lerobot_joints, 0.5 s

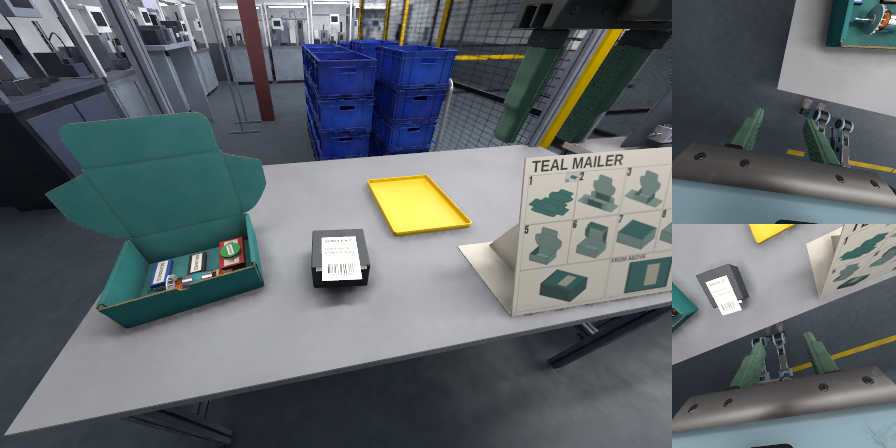R joints 158 38 -84 92 -59 115 -117, 452 -206 358, 0 1 -100, 1 -100 -1, 55. L joints 95 110 -36 131 116 -103 38, 276 452 203, 0 0 -100, 17 -98 0, 56. Torso joints 325. Base. Head 0 41. Camera 224 -3 433, 75 0 -66, 0 -100 0
{"right_j1.pos": 157.7, "right_j2.pos": 38.1, "right_j3.pos": -83.7, "right_j4.pos": 92.1, "right_j5.pos": -58.5, "right_j6.pos": 115.0, "right_j7.pos": -117.4, "right_grip.pos": 50, "left_j1.pos": 94.6, "left_j2.pos": 110.2, "left_j3.pos": -36.2, "left_j4.pos": 130.9, "left_j5.pos": 115.5, "left_j6.pos": -103.4, "left_j7.pos": 38.3, "left_grip.pos": 51, "t1.pos": 324.8, "forward.pos": 0.0, "left.pos": 0.0, "turn_left.pos": 0.0, "pan.pos": -0.1, "tilt.pos": 41.4}

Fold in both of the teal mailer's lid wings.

{"right_j1.pos": 157.8, "right_j2.pos": 38.0, "right_j3.pos": -83.7, "right_j4.pos": 92.2, "right_j5.pos": -58.5, "right_j6.pos": 115.0, "right_j7.pos": -117.3, "right_grip.pos": 50, "left_j1.pos": 94.7, "left_j2.pos": 110.3, "left_j3.pos": -36.3, "left_j4.pos": 130.9, "left_j5.pos": 115.5, "left_j6.pos": -103.4, "left_j7.pos": 38.2, "left_grip.pos": 51, "t1.pos": 324.8, "forward.pos": 3.4, "left.pos": 67.9, "turn_left.pos": 11.4, "pan.pos": 0.0, "tilt.pos": 41.4}
